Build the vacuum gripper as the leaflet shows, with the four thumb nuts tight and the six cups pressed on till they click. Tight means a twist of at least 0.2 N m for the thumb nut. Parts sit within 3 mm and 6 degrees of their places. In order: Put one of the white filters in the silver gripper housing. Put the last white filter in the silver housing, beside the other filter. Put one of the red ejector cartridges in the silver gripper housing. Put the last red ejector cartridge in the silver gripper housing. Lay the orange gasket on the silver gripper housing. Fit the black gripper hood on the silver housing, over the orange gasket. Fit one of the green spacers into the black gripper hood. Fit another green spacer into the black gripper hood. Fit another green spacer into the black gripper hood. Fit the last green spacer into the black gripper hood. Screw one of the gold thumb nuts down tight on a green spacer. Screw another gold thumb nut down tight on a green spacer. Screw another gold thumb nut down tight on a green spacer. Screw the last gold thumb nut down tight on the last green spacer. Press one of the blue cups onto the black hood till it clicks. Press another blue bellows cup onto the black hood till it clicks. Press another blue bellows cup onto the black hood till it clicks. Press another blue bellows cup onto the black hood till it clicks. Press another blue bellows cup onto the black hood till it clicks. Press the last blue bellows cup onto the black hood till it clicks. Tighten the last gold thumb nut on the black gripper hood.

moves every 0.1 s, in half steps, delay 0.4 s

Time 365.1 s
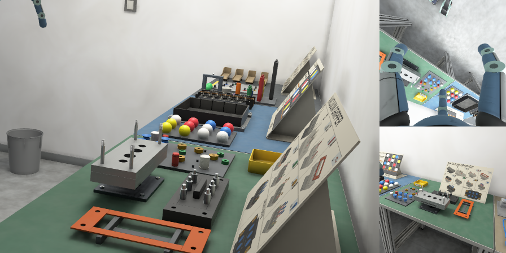C514 R390515536501600500503500600142t500418647i571541647m429541647e320426491

hold
B503501500
B512504500
B525508500
B537511500
B546514500
B553517500
B557518500
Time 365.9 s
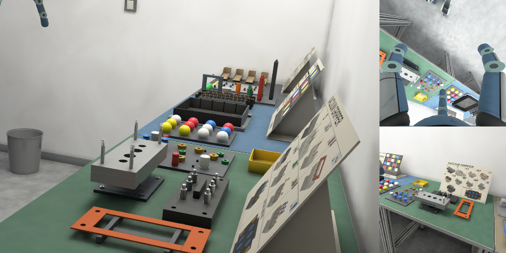C514 R391515536501600500503500600142t500418647i571541647m429541647e322426492

B560518499
B559518499
B555517500
B549516500
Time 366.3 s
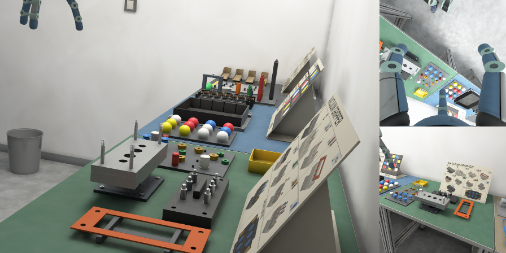C514 R415515542501600500503500600142t500418647i571541647m429541647e341426497

B541513500
B530509500
B519506500
B508503500
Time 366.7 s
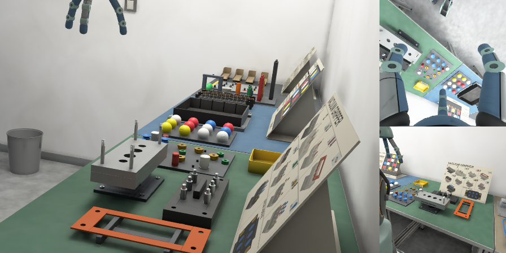C514 R441515549500600500504500600142t500418647i571541647m429541647e368426504

hold
hold
hold
hold
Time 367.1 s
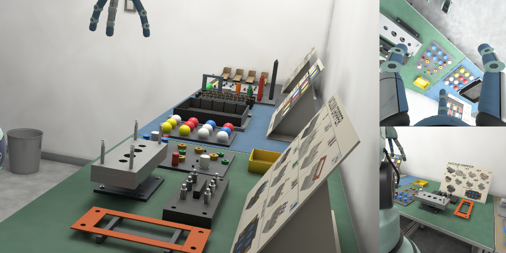C514 R453515553500600500504500600142t500418647i571541647m429541647e382426508

hold
hold
hold
R508506507500498500500t500512500i490494500m510494500
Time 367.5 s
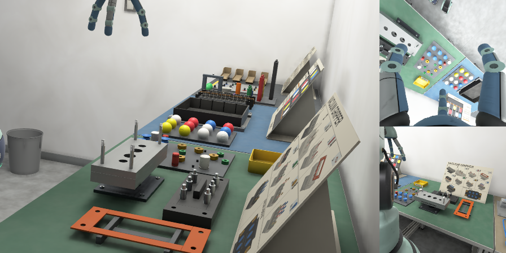C514 R452515552501600500504500600142t500418647i571541647m429541647e382426508

R517516517499496502500
R529530528499494502500t500510499i491495499m509495499
R536544537500494500500t500507499i491495499m509495499
R544562544501492498500t500506500i490495500m510495500
R550578549501490498500t500506500i490494500m510494500
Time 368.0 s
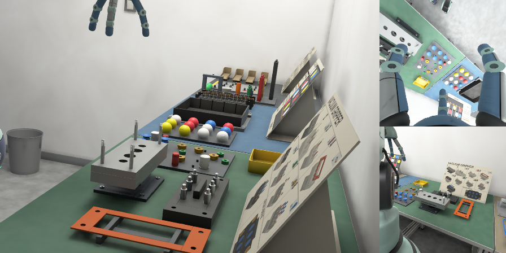C514 R453515553501600500503500600142t500421647i568539647m432539647e383426509

R550588549500490500500t500506500i489494500m511494500
R548596548500490500500t500507500i490494500m510494500
R545600545501490498500t500508500i490494500m510494500
R541600541503492497500t500508500i490494500m510494500
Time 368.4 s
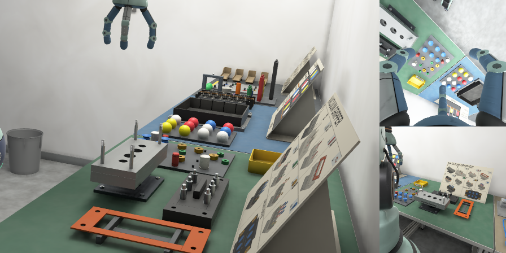C514 R461525561500600500498500600112t500434646i555532646m445532646e395428516

R538600539501492498500t500509500i490494500m510494500
R535600536501492498500t500509500i490494500m510494500
R530592529t500511500i490494500m510494500
R523578523501496498500t500512500i490494500m510494500
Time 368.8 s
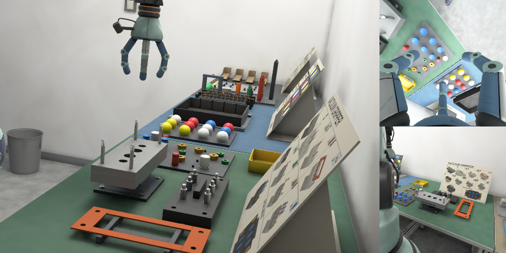C514 R472546571499600499490501599088t500443647i543525647m457525647e413437529

R515562513t500512500i495497500m505497500
R509548508501498498500t500512500i496498500m504498500
R505536504t500502500i496498499m504498499
R502524501t500511496i483490493m517490493
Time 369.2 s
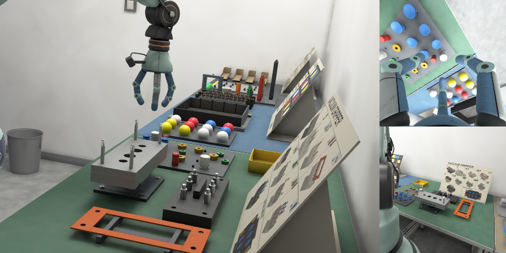C514 R480567579499600499485500599062t500454647i531518647m469518647e427449539

R500516500t500504499i496498499m504498499
R500508500t500514496i486492494m514492494
Rt500499502i509505503m491505503
hold
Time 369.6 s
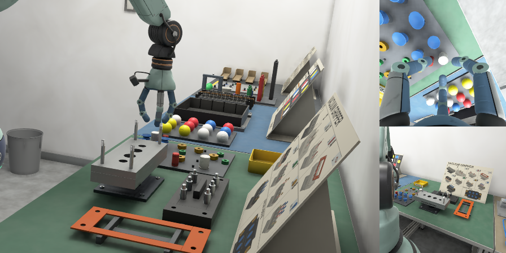C514 R482579581500600500483500599043t500467647i525514647m475514647e432456543

Ri511506504m489506504
Rt500498501
hold
hold
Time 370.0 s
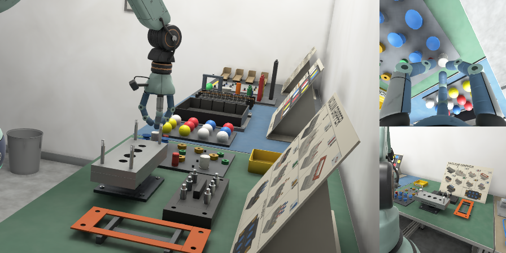C514 R482581582500600500483500599020t500477644i514508643m487508643e433457544

R499512502
R500524503t500505500i496498500m504498500
R502530501
R502528501t500505500i496498500m504498500
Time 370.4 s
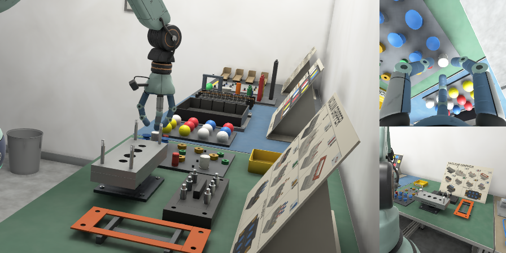C514 R482581582500600500483500599040t500472647i524514646m476514646e433457544

R500522500t500505500i496498500m504498500
R500514500t500505500i496498500m504498500
Rt500505500i496498500m504497500
R500502500t500505500i496497500m504497500
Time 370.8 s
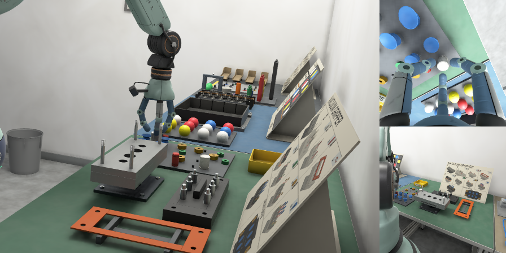C514 R482586582500600500483500599032t500476647i521512647m479512647e435460545

Rt500501500i499500500m501499500
Rt500506497i493496496m508496496
Rt500511494i486492492m515492492
Rt500515492i481489488m519489488
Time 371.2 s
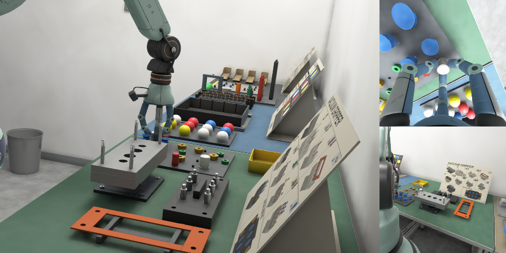C514 R482589582500600500483500599023t500482647i517510647m483510647e436462546

R500498500i482489489
R500488500
R500474497i482490490m518490490
R499458489500498500500
R498444475500496500500
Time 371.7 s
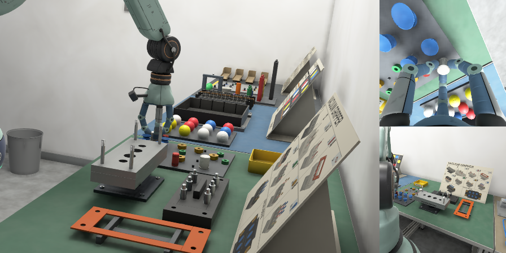C514 R482589582500600500483500599020t500483646i516509646m484510646e436462546

R497436449500494500500
R495436424500490500500
R494440410500488500500
R494446404499486502500
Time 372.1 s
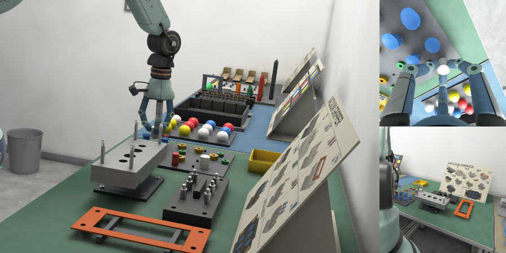C514 R482583581500600500483500598020t500483646i516509646m484510646e434458544

R493452398499486502500
R495458397499486502500
R494462394499486502500
R494466391500486500500
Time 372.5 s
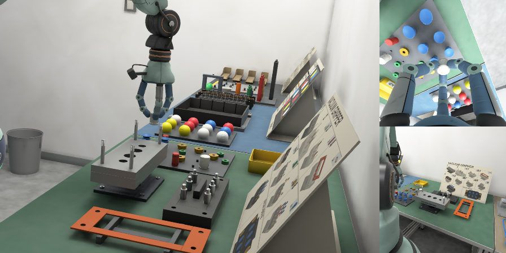C514 R481571569501600501477500597020t500483646i516509646m484510646e427447533

R493474393500486500500
R493484390497484500500
R494496391497484500500
R494508394497486500500
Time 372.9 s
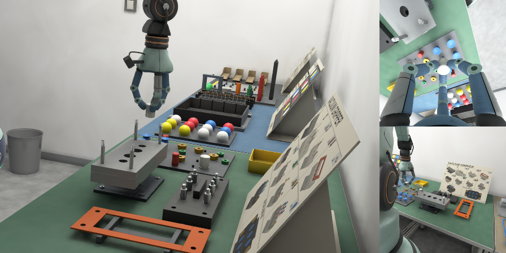C514 R480560543500600501466499594020t500483646i516509646m484510646e419439521

R494526415499488502500
R497540436499492502500
R499546462497496500500
R499544483498498499500
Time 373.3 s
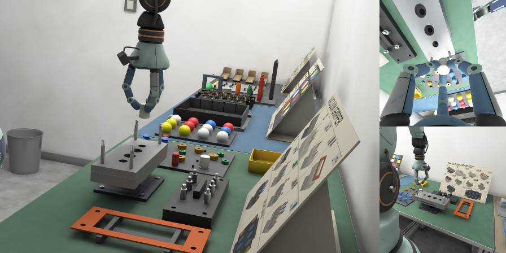C514 R478556519501600501455499589020t500483646i516509646m484510646e413435512

R500534494
R498524499i481491490m517489490
R500514500
R502508501
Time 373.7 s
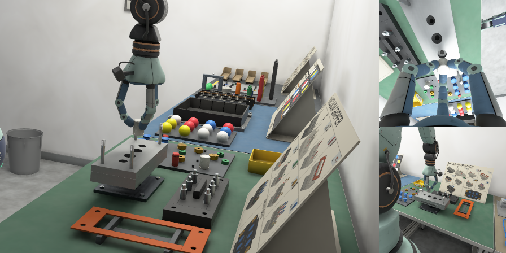C514 R477562504500600501449499586020t500483646i516509646m484510646e418438507

R502504501
R500502500
hold
hold
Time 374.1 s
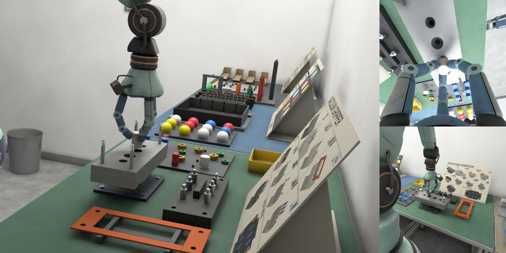C514 R477569503500600500449500586020t500483646i516509646m484509646e421440507

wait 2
R500502497
R500508497
R498510499
R500510500
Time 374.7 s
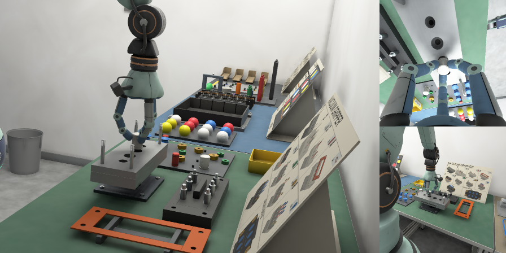C514 R477570503500600500449500586020t500483646i516509646m484509646e422440507

R500512500
R500512500
R500512500
R500510500
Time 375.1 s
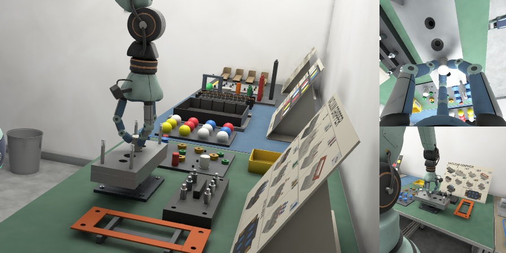C514 R477571503500600500449500586020t500483646i516509646m484509646e423441507

R500508500
hold
hold
R500498500t500509496i487493494m513493494
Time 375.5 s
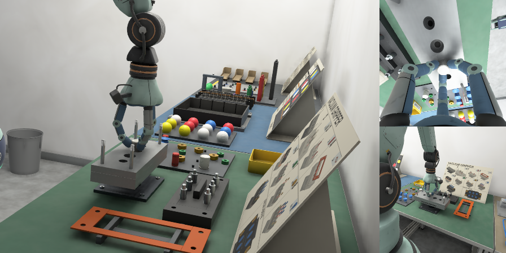C514 R477574503500600500449500586020t500483646i516510646m484509646e424442506

R500496500t500503499i496498499m504498499
R500496500t500499500i501501500m499500500
Rt500497500i503502500m497501500
Rt500494499i504502499m496502499
Rt500490500i507504500m493504500
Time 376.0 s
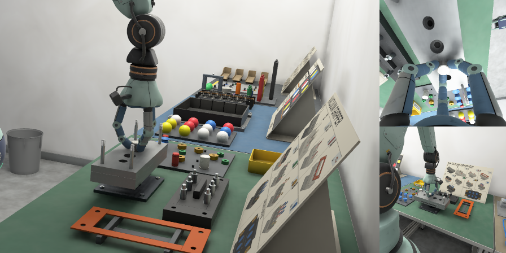C514 R477574503500600500449500586020t500483646i516510646m484509646e425442506

Rt500492500i505503500
Rt500496501m497502501
hold
R500498500
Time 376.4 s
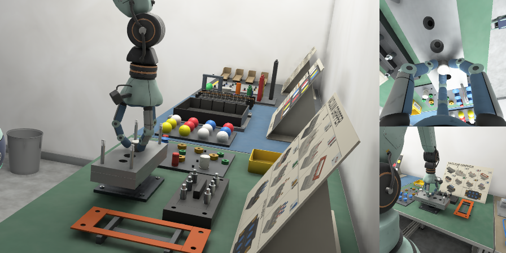C514 R477574503500600500449500586027t500480646i519511646m481511646e425442506

R500492500
R502480501
R506462505500502500500
R517448515500504500500
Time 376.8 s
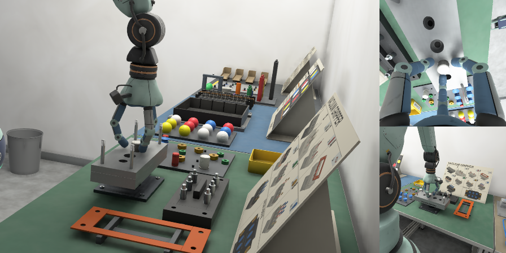C514 R477574503500600500449500586039t500472647i524514646m476514647e425442506

R543450535500512500500
R567460554499520502500
R581474566499524502500
R585488570500526500500
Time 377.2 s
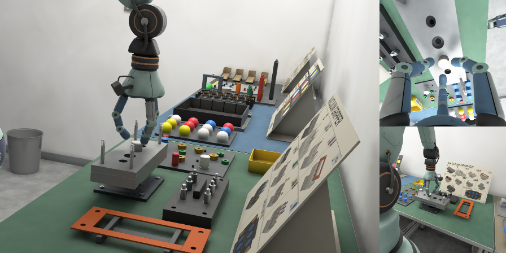C514 R478568504501600500450500587039t500472647i524514646m476514647e422440507

R587502571501526498500
R584516568501524498500
R581534566501524498500
R572550560501522498500
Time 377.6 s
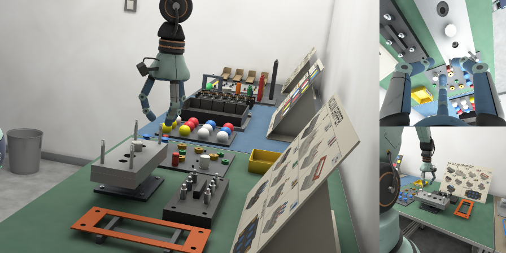C514 R490560514500600499461501592039t500472647i524514646m476514647e424441511

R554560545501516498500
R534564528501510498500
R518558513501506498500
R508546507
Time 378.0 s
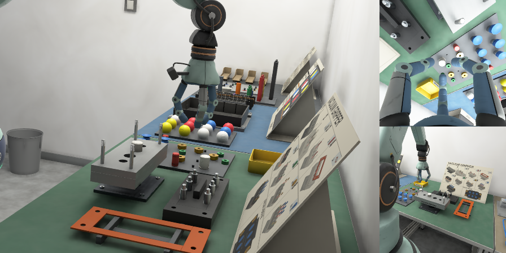C514 R509563529500600500479500598039t500472647i524514646m476514647e437453518

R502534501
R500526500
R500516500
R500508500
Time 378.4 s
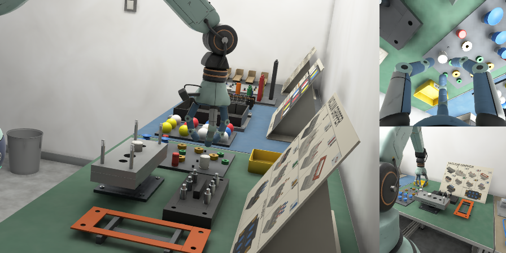C514 R518577536499600500489500599039t500472647i524514646m476514647e447465522

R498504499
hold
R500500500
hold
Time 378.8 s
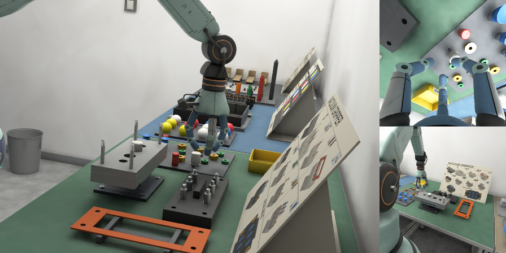C514 R518582536500600500489500599039t500472647i524514646m476514647e449468522

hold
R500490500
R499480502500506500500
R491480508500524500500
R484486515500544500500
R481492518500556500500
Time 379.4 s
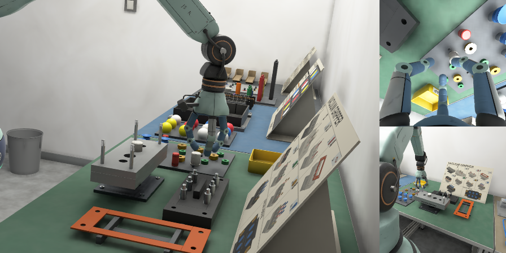C514 R518582536500600500488500599039t500472647i524514646m476514647e449468522

R481498518500556500500
R485502517500548500500
R488506511499536502500
R493514505499520502500
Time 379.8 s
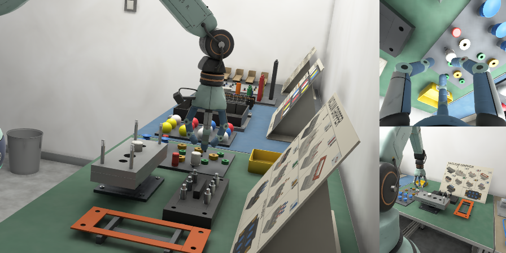C514 R516579538500600500507500600039t500472647i524514646m476514647e447465523

R499518502500506500500
R500516500
R500508500
hold
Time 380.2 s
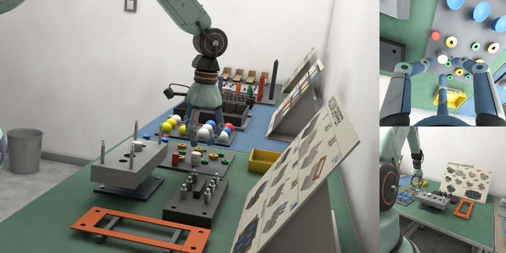C514 R513579541500600500539500592039t500472647i524514646m476514647e445464524

hold
R500510497
R500520494t500505500i497498501m505497500
R498526496
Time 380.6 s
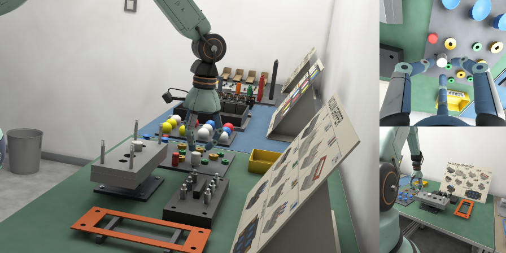C514 R512582542500600500544500590039t500472647i524514646m476514647e446465525

R498524499t500505500i496497500m505497499
R500520500t500505500i495497500m505497500
R500514500t500505500i495497500m505497500
Rt500505500i495497500m504497500
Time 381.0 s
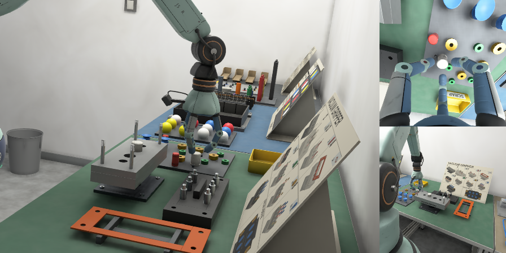C514 R512584541500600500544500590038t500474647i524514646m477513647e447466525

Rt500503500i497498500
Rt500505497i492495496m508496496
Rt500511494i485491491m515492491
Rt500515492i480488488m520489488
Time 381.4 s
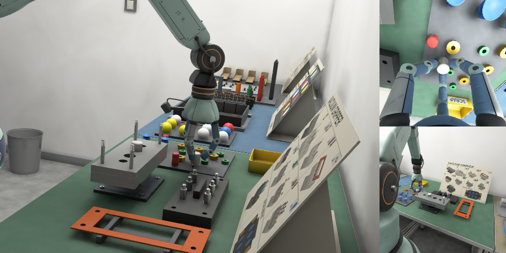C514 R512589541500600500544500590024t500480647i518511647m483510647e449469525

Ri481489489
R500498500m518490489
R500488500
R500474500
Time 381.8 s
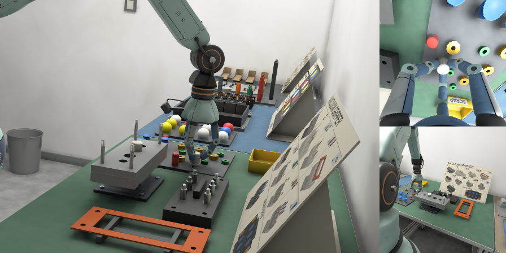C514 R512589541500600500544500590020t500482646i517510647m485509646e449469525

R498454499
R497436495
R487420481
R475412468
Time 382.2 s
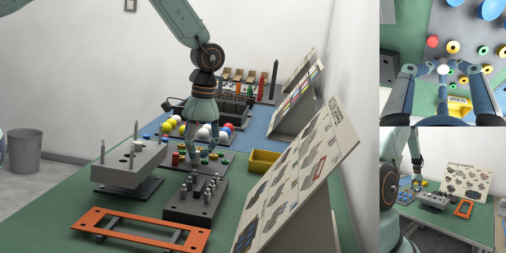C514 R512587541500600500544500590020t500482646i517509646m485509646e448468525

R461416450
R450430435
R441448422500498503500
R436464415
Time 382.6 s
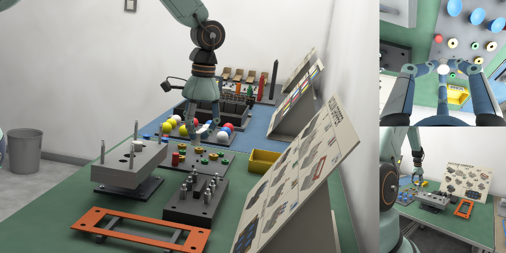C514 R511574539501600500544500590020t500482646i517509646m485509646e443460523

R433482412499498502500
R432496411
R432508411499498502500
R435518416
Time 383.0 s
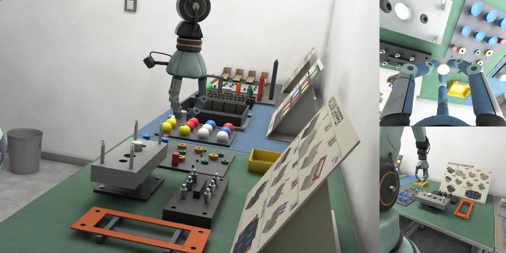C514 R498558523501600500544499590020t500482646i517509646m485509646e430446515

R446526428
R458532445499498502500
R472536462
R484536478
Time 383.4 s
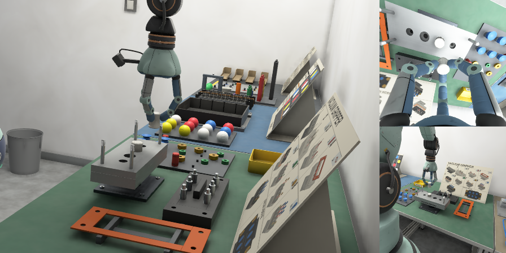C514 R483558504501600500542499591020t500482646i517509646m485509646e419438508

R492532491
R497524497
R500514500i481489489m517490490
R500508500
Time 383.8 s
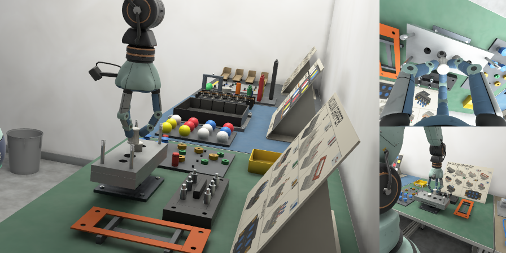C514 R475565493500600500541500591020t500482646i517509646m485509646e418438504

hold
hold
hold
R500502503
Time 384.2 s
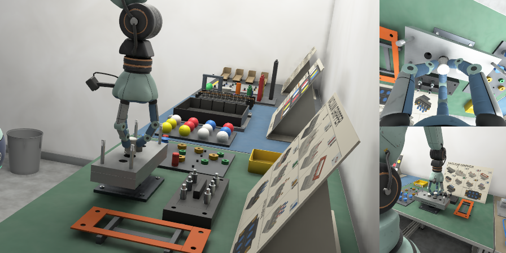C514 R474570492500600500541500591020t500482646i517509646m485508646e421440503

hold
R499504502
R499508502
R499512502
R500512500
